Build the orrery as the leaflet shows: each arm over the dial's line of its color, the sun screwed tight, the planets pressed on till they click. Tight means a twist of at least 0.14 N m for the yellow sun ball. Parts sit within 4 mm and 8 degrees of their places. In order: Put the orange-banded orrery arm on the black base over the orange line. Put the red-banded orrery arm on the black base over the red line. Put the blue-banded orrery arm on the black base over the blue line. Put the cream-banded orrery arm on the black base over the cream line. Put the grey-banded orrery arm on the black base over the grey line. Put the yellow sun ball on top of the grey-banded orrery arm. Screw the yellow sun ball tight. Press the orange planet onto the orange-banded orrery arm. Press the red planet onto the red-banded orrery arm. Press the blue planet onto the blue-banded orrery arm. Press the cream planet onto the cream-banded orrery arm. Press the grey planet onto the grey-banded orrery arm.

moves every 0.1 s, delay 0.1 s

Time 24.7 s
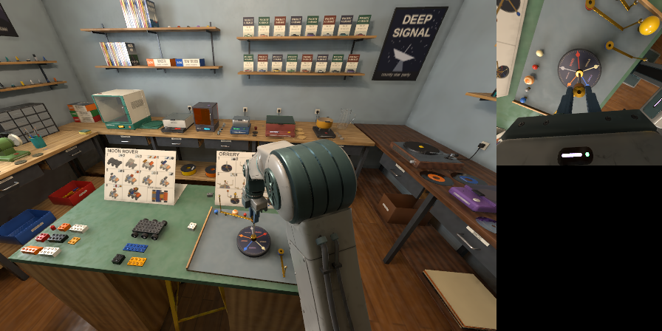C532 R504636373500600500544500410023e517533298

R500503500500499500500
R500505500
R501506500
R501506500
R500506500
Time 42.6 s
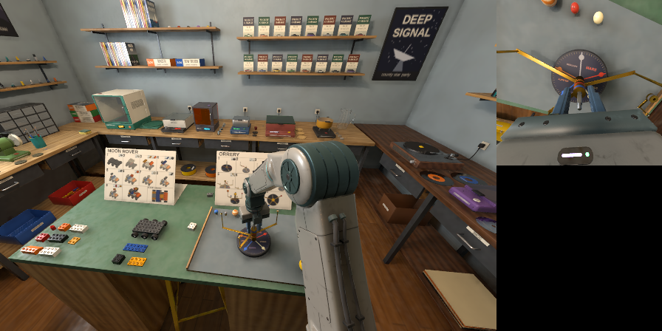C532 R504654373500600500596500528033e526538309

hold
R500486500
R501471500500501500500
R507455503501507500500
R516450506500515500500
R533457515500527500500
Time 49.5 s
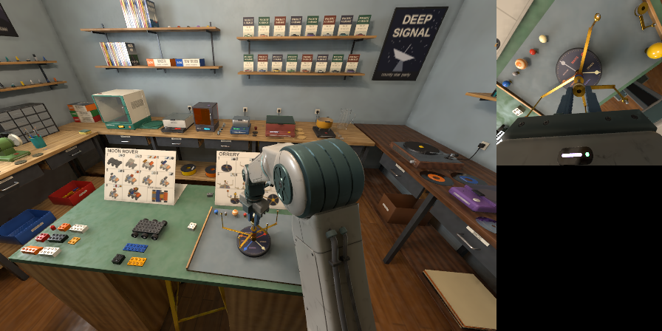C532 R504641372500600500570500429023e521533301

R500506500
R500506500
R500505500
R500505500
R500505500
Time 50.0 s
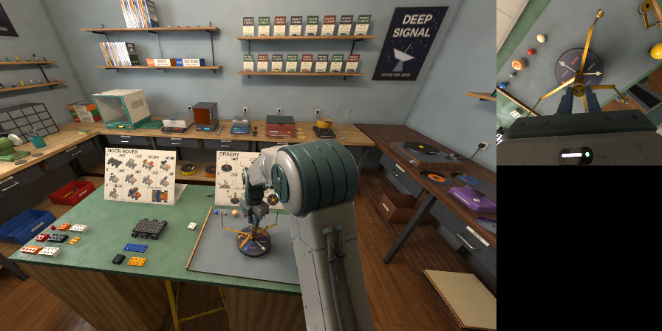C532 R504644372500600500570500429023e520534302

R500506500
R500506500
R500506500
R500506500
R500506500
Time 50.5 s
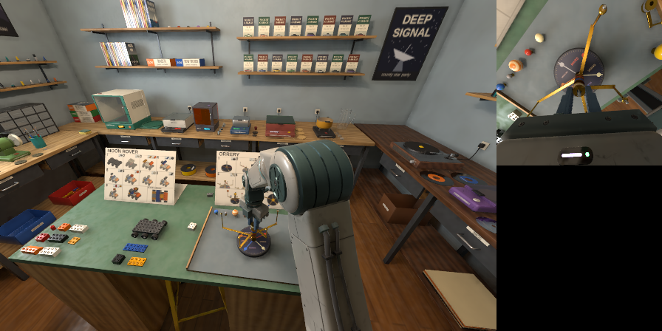C532 R504647372500600500570500429023e520535304

R500506500
R500505500500500500515
R500503500500500500510
hold
hold
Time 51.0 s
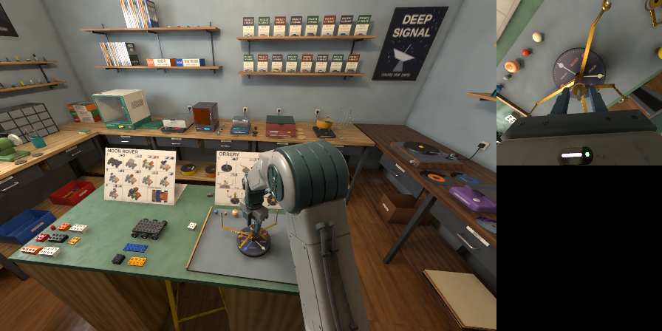C532 R504649372500600500570500429033e519536305

hold
hold
R500487500
R502474500500501500500
R512461499500506500500
R525459498500512500500
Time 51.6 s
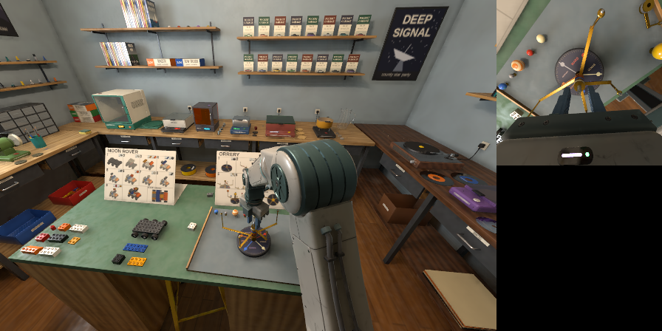C532 R504643372500600500569500428033e520534303

R542472498500518500500
R555492496500522500500
R561510496500525500500
R561519496500525500500
R558526497500526500500
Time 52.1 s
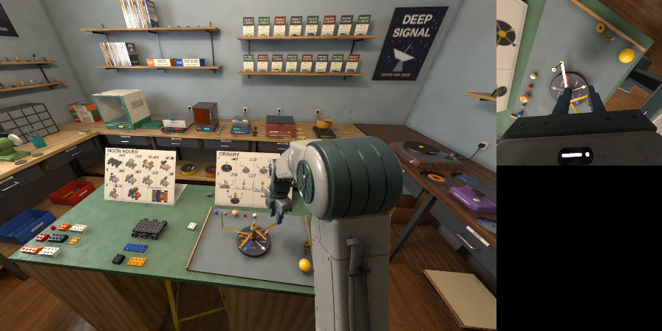C532 R528636370500600500539501408033e528530296

R556531497500525500500
R551534497500524500500
R546535497500522499500
R537533498500517499500
R528530499500513500500
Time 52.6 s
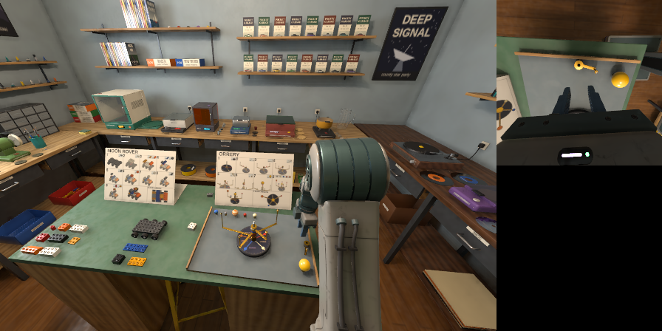C532 R555652368500600500498500400033e533534305

R518525499500509500500
R510519499500506500500
R503511499500503500500
hold
hold
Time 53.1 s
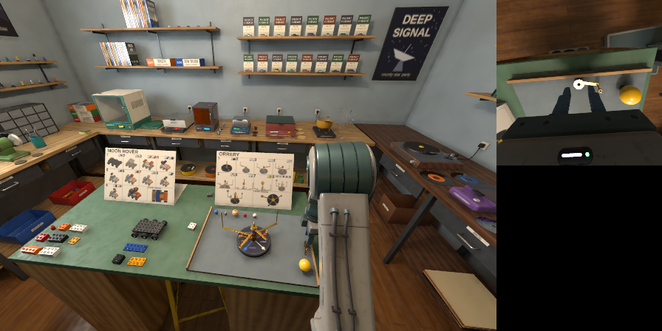C532 R561662368500600500486500401033e537539313

hold
hold
R500508500
R500516501
R500521501
R500519501
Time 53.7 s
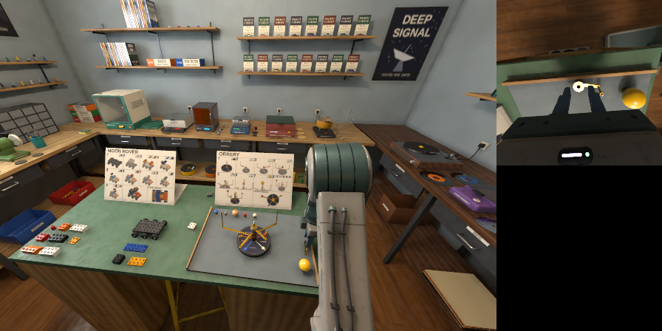C532 R561667368500600500486500401033e537542317

R500514499
R501508500
R500503500
hold
hold
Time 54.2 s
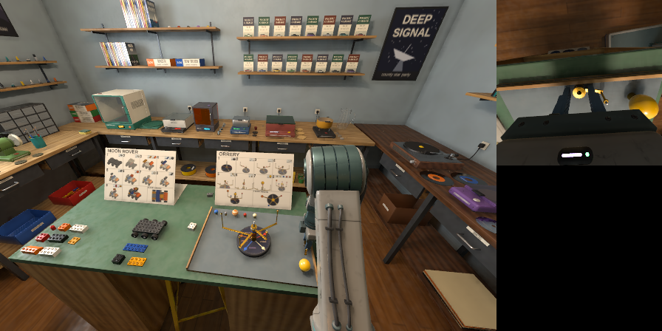C532 R561672368500600500486500401033e538544319

R500500500500500500467
hold
hold
hold
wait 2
R500485500500499500500
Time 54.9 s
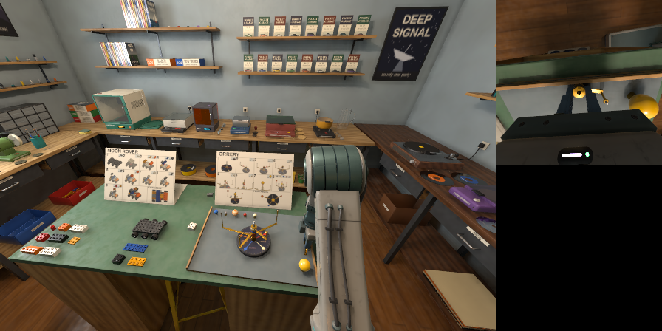C532 R561672368500600500486500401023e538544319

R499470500500494500500
R492460500501477500500
R485461500500459500500
R479465502500449499500
R475470502500447499500
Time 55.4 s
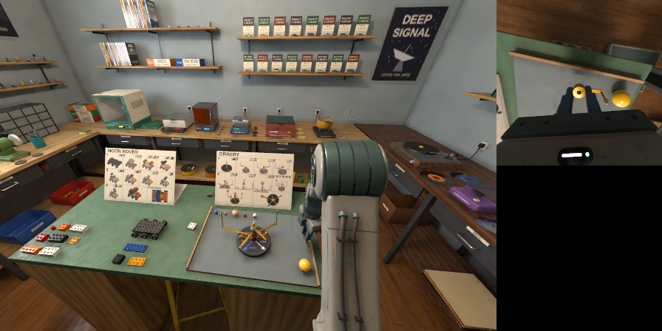C532 R556654369500600500535500406023e537535307

R473475502500446500500
R473478502499447500500
R473480502499447500500
R472482502500447500500
R471484502500447500500
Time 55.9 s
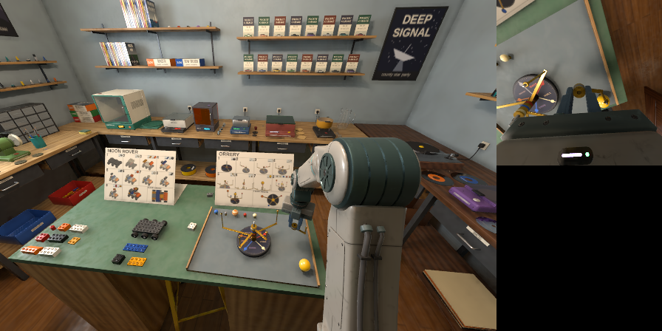C532 R542643370500600500596500474023e538531299

R472485502500447500500
R471486502500446500500
R470487502500446500500
R469488502500447500500
R469488503499447500500
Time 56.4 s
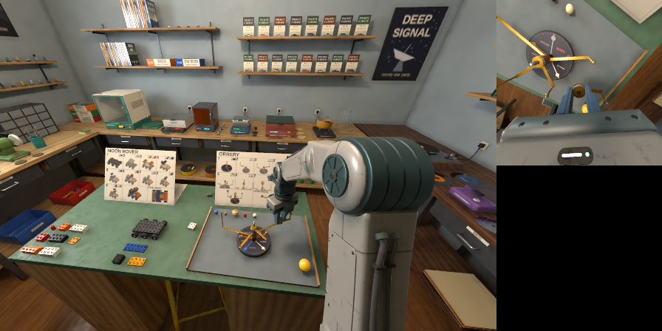C532 R528637371500600501583499556023e537530297

R467490502499447500500
R465492502500447500500
R463497502500448500500
R464502503500451501500
R472509503500460501500
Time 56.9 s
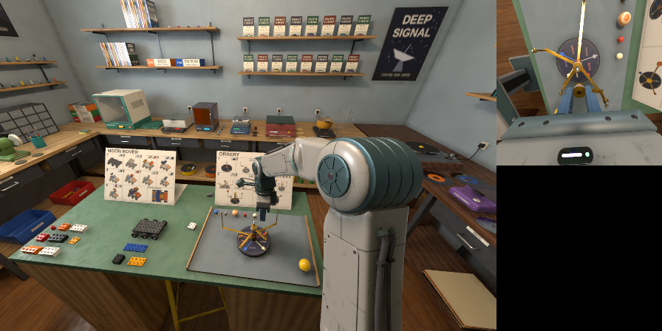C532 R511633372501600500504500600023e536531299

R483513501500471500500
R493509500500485500500
R498504500
hold
R501499500501500500500
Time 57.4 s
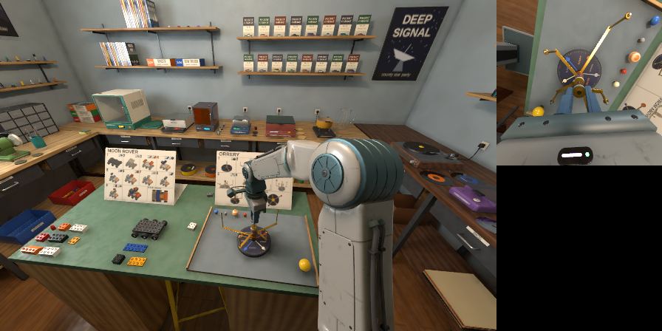C532 R504637373500600500470500595023e536534304

hold
hold
R500500500
R500501500
R501503500
R501504500
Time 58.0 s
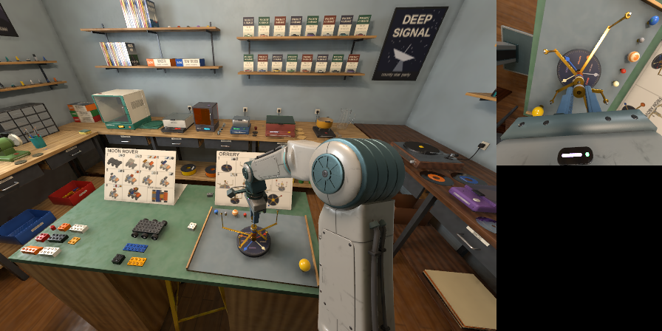C532 R504637373500600500469500595023e536533304

R501505501
R500506500
R500506500
R500506499
R500506500
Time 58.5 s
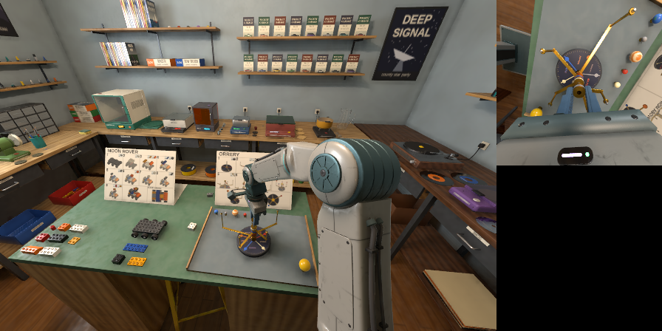C532 R505640373500600501470500595023e536534305

R500506500
R500506500
R500506500
R500505500
R500505500
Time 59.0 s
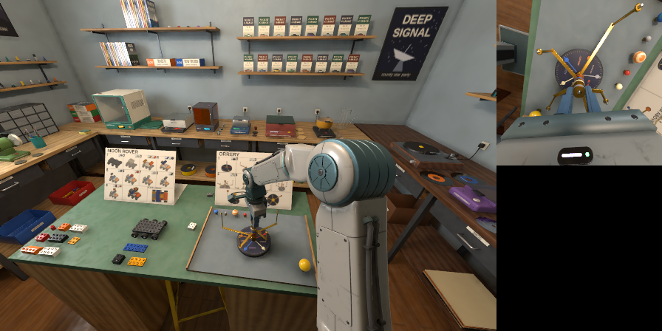C532 R505644373500600500470500595023e536535307

R500505500
R500505500500499500515
R500503500500499500510
hold
hold
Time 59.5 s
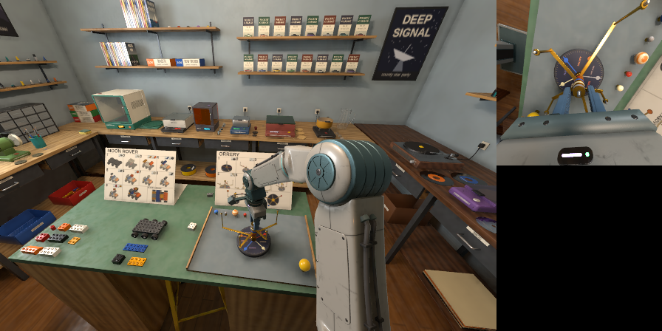C532 R505646373500600500469500595033e536536308

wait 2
R501486499
R504473497500499500518
R518465489500496500500
R533468479500494500500
R547483470500493500500
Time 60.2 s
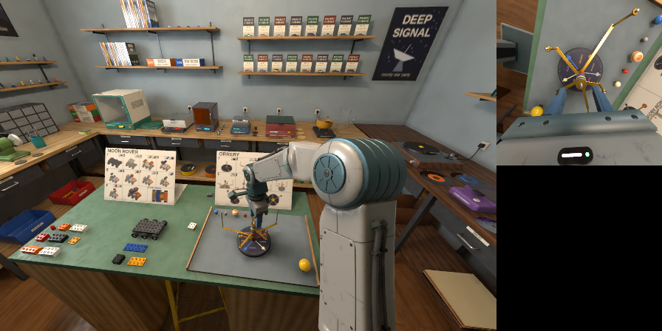C532 R507637371500600500467500594051e537532302

R552501465499491500500
R553516465499491500500
R552523467499491500500
R549528468500491500500
R545530471500491500500
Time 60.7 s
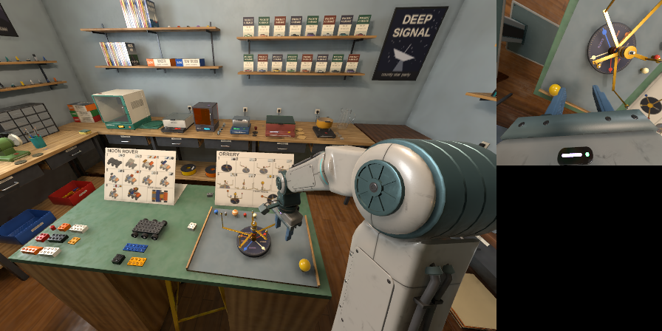C532 R532638354500600500453500588051e542526285

R538530476500493499500
R529528481500495499500
R518524488500497500500
R511519493500498500500
R505511497
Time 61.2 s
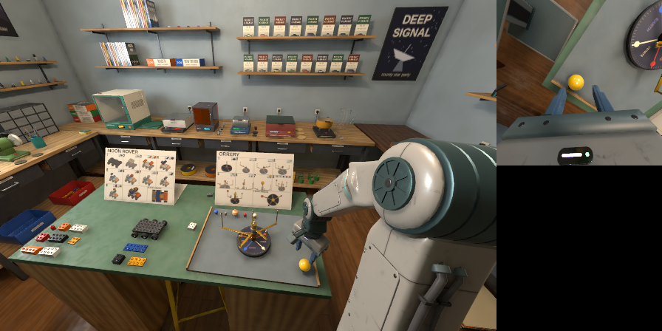C532 R550652343500600500444500583051e548527285

hold
hold
hold
R501509501
R502519501
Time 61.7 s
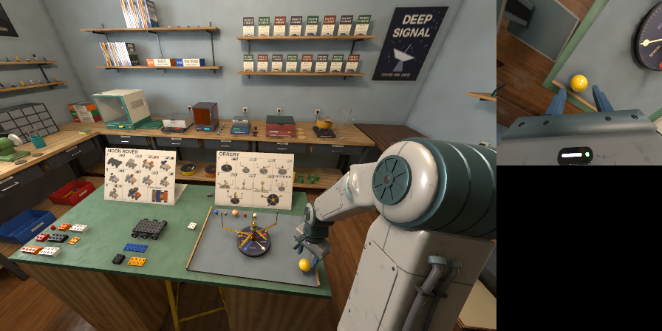C532 R551655342500600500443500582051e549527287

R502525501
R501523500
R500516499
R500509500
hold
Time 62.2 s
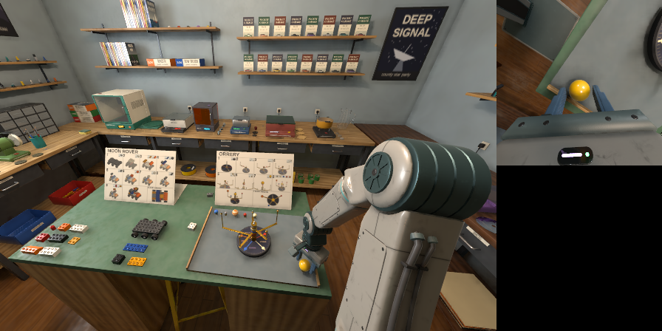C532 R551666342500600500443500582051e552531296

R500501500
hold
R500500500500500500460
R500500500500500500460
R500500500500500500460
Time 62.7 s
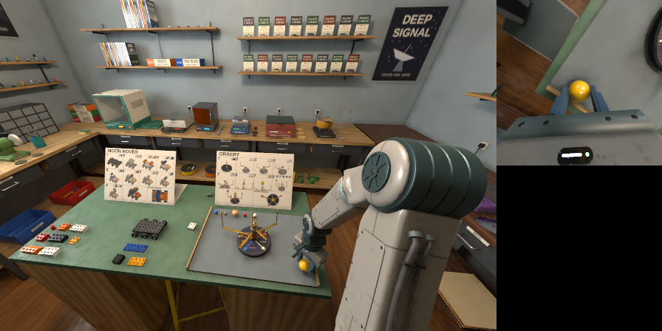C532 R551666342500600500443500582040e552532297

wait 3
R500496500
R500491500
R500479500
R498468501500498500500
R490454506500488500500
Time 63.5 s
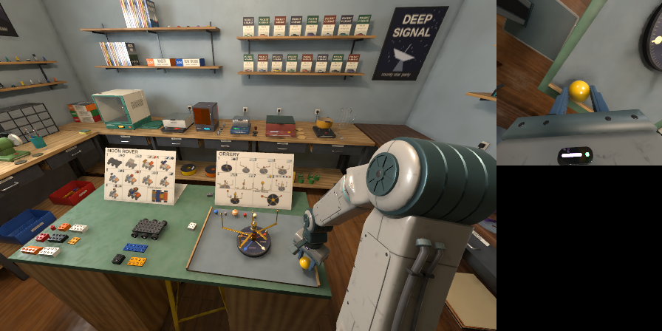C532 R551660342500600500442500582040e551530293

R480447512500475500500
R466448521499463500500
R456456528499455500500
R449465533499451500500
R447471534500450501500
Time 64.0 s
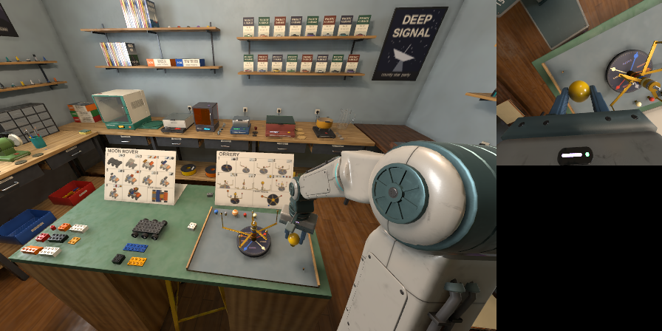C532 R534635354501600500405501530040e544525282

R452479530500456501500
R458486526500463501500
R463491524500468500500e506511528
R463496524500471500500e516517536
R465502523500474500500e524523543
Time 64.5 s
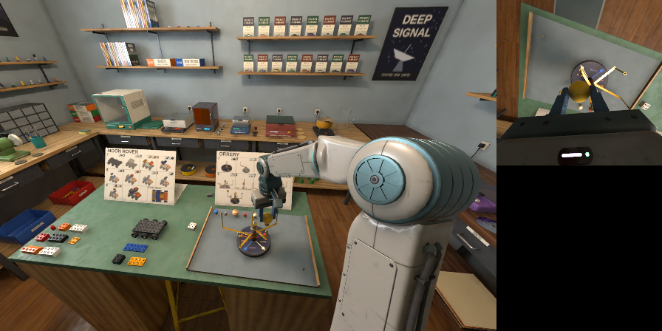C532 R514628366501600500405501469040e545529293

R475510518501480501500e522522538
R485514510501486501500e516518527
R493510503501493501500
hold
R500500500500500500500
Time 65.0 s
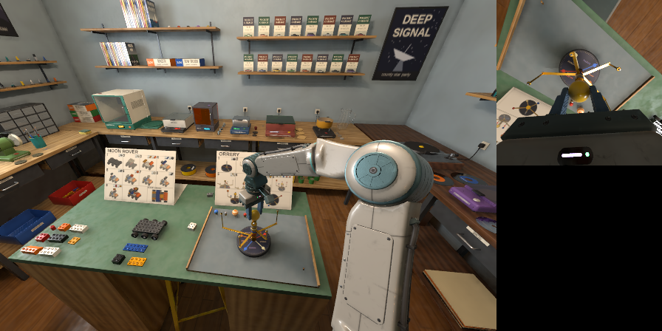C532 R504632373500600500417500445040e554538308

hold
hold
R500502500
R500504500e505504505
R500505500e507506506
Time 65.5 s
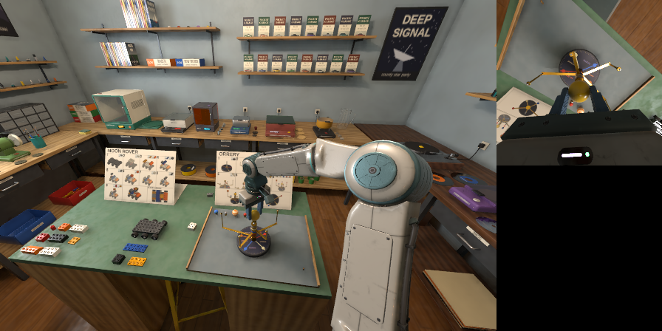C532 R504633373500600500417500445040e554538309

R500505500e508506506
R500505499e506505505
R500498500e498498499
R501496500e495497496
hold
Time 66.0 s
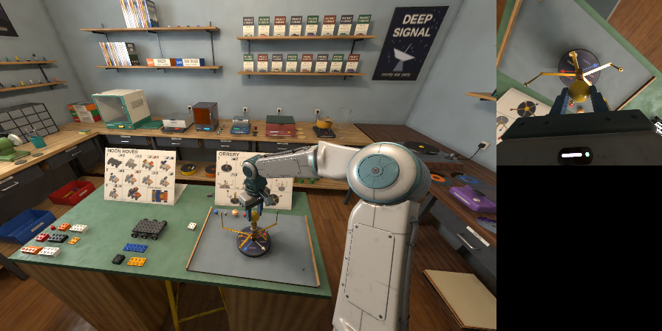C532 R504634373500600500417500445040e557540311

R500500500
hold
hold
hold
R500500499500501500500e503501502
R499500499500502500500e505502503
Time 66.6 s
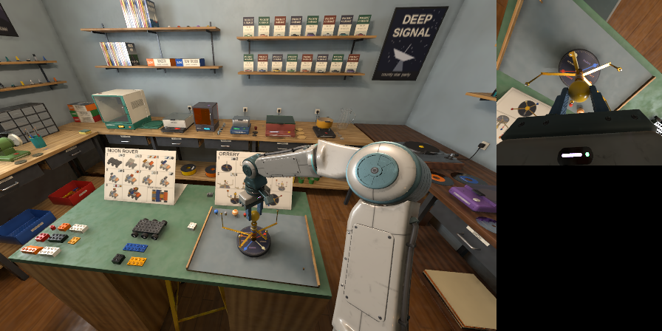C532 R504633373500600500417500445040e556540310

R500500499500500500500e506504503
Re507504503
R501500500500500500500
Re507504504
R501500501
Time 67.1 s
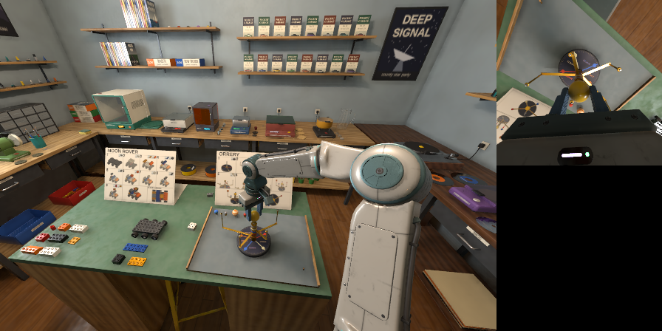C532 R504634372500600500416500445040e558541311

R501500501500499500500e507506505
R500500501500500500500
R499501500500501500500
R500502499500500500500
R500503499
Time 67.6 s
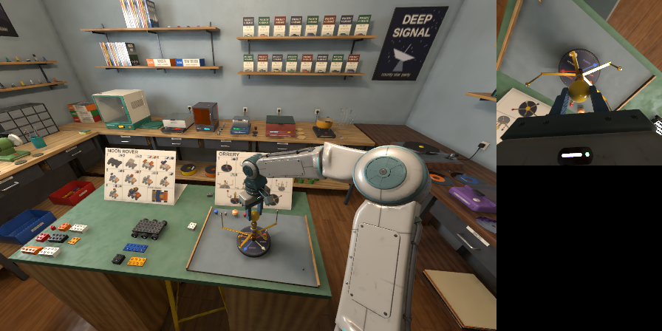C532 R504634373500600500416500446040e561543313

R501504500500499500500
R500505500
hold
R500500500
hold
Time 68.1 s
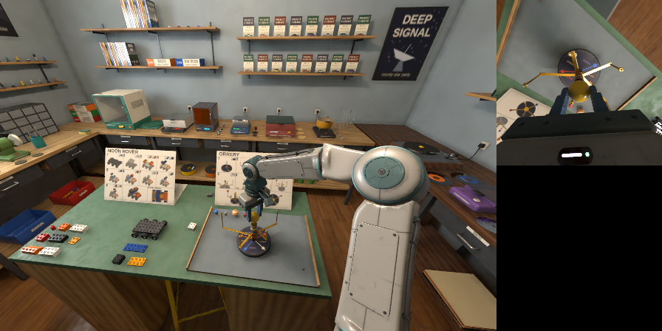C532 R504635373500600500416500445040e561544314

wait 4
R501500499500502500500
R501500499500515500500
R500501499500530500500
R500501499500544500500
R500501499499553500500
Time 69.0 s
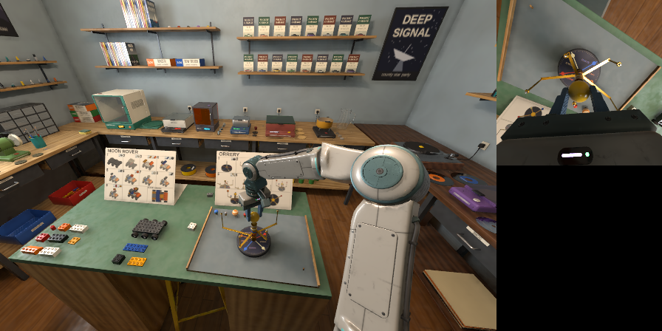C532 R504635373500600500407500463040e559542312

R499501499499558500500
R499501498500559500500
R499501499500559500500
R498501499500559500500
R498501499500559500500
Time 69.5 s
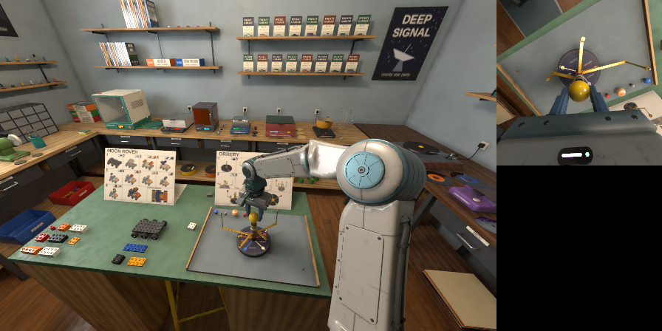C532 R504635373500600500418500557040e549537308

R498501499500559500500
R498501499500559500500
R498501500500558501500
R497501500500558501500
R497501501500559500500
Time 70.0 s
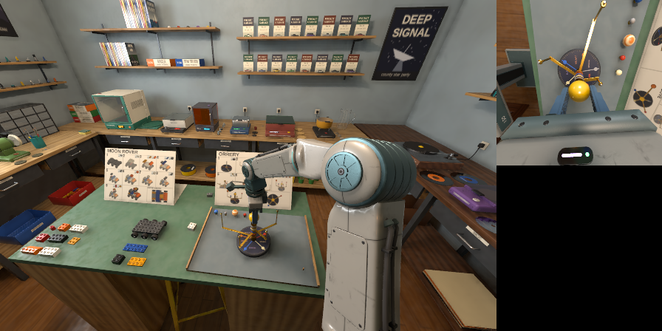C532 R504635373500600500507500600040e541534305

R497501501500559500500
R497501501500559500500
R498501501501558501500
R498502502501558500500
R498502502501559500500
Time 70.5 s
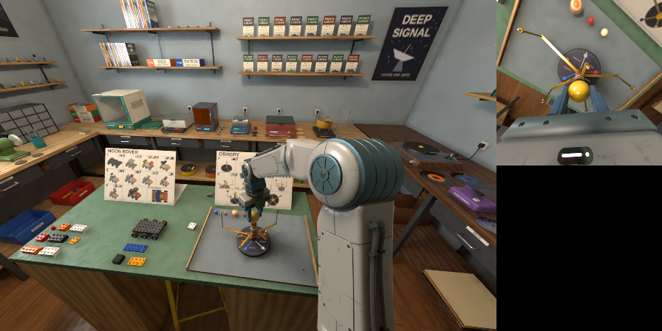C532 R504635373500600500589500545040e534533303

R498502502500559500500
R499502502501559500500
R499502502501559500500
R499502502500559500500
R499502501500558500500
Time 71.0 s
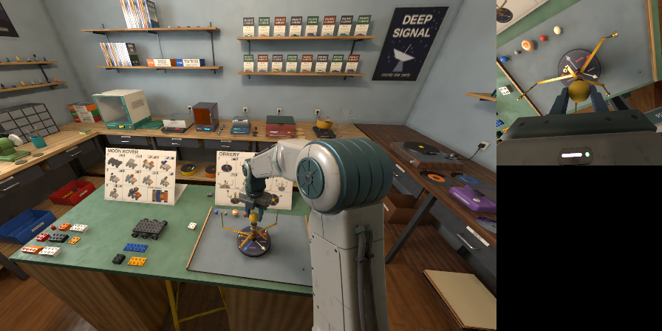C532 R504635373500600500584500446040e529532301

R500502501500559500500e493500498
R500502501500559500500
R500502500500559499500
R500502500500559499500
R500502500500559500500
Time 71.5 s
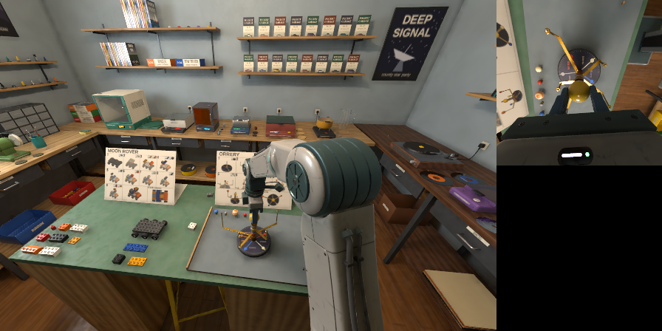C532 R504635373500600500497500400040e525532300

R500502499500557500500
R500502499500548500500
R500502499500536500500
R500502499500520500500
hold
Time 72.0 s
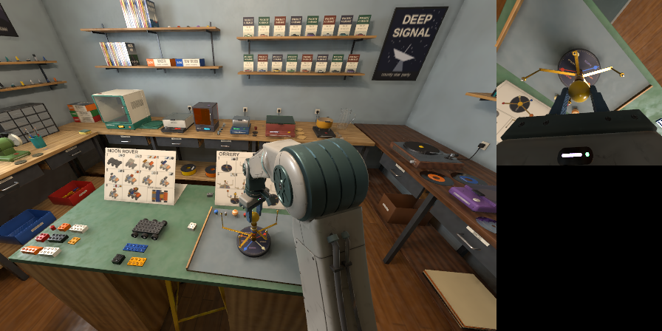C532 R504635373500600500421500439040e520532298

hold
hold
R500500500
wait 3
R500500500500500500514
R500500500500500500506
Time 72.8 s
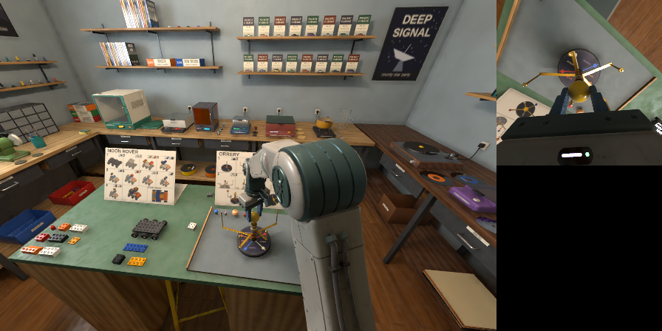C532 R504635373500600500417500445041e520532298

hold
hold
hold
hold
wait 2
R500500499500495500500
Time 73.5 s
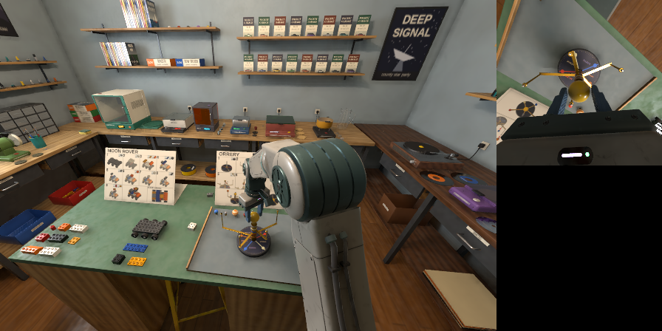C532 R504635373500600500417500445046e520532298

R500501499500481500500
R500502499500465500500
R500501500500452500500
R500500500500445500500
R500500500500442500500
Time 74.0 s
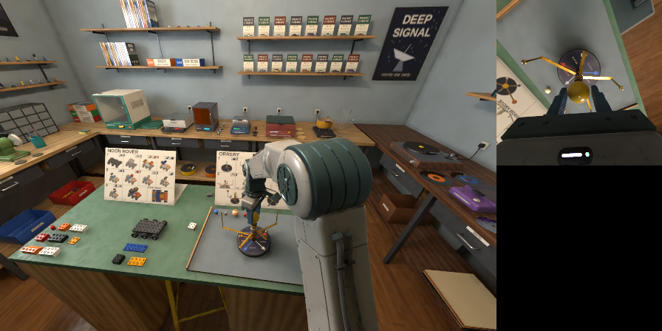C532 R504636373500600500456500410046e522532299

R501500500500441500500
R500500501500441500500
R500500501500441500500
R500500500500441500500
R500500500500441500500
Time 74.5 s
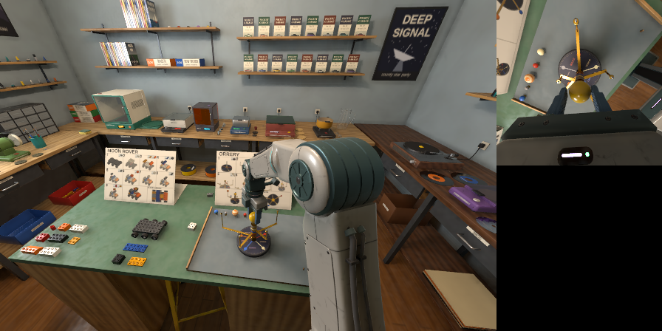C532 R504636373500600500556500417046e527532300

R500500500500441500500
R500500500500441500500
R500500500500441500500
R500500500500442500500
R500500500500442500500
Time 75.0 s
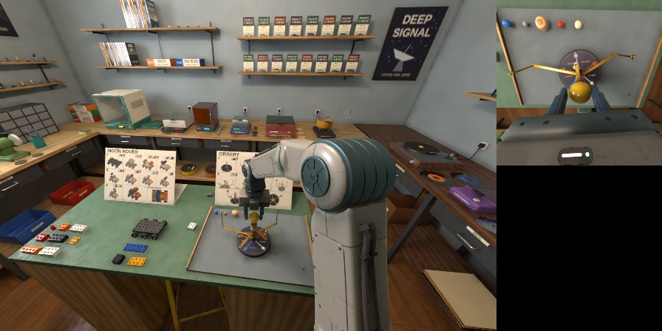C532 R504636373500600500600500507046e531533302

R500500500500441500500
R500500499500441500500e514502505
R500500499500441500500
R500500500500441500500
R500499500500441500500
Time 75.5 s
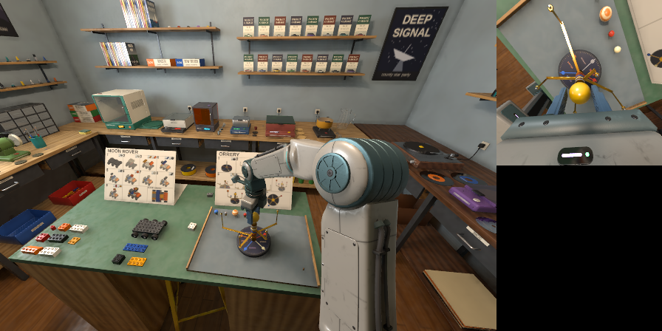C532 R504636373500600500544500590046e538534304

R500500500500442500500
R501500499500447500500
R501500500500461500500
R500500500500474500500
R500500500500480500500
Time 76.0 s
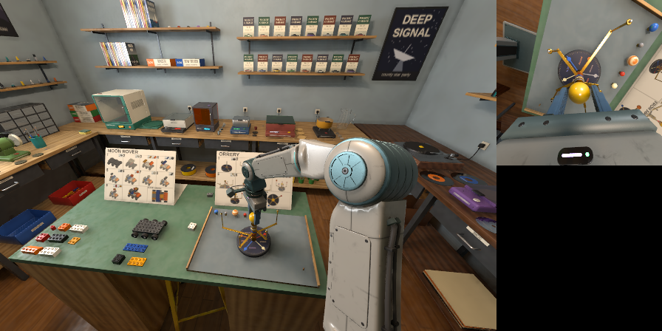C532 R504636373500600500457500590046e544535306

R500500500500481500500
R500500500500481500500
R500500500500475500500
R501500500500461500500
R501500499500448500500
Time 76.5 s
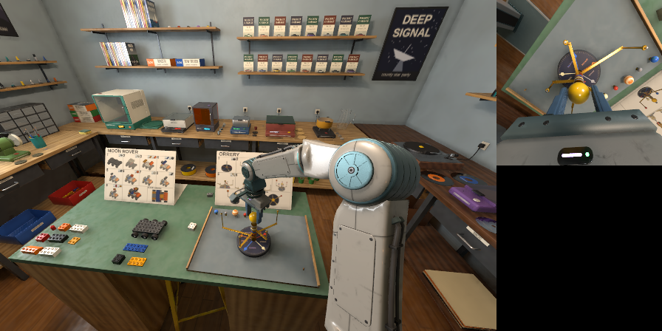C532 R504636373500600500421500562046e547536308

R501500499500442500500
R501500500500447500500e520509508
R500500501500462500500
R500500501500474500500
R500500500500480501500
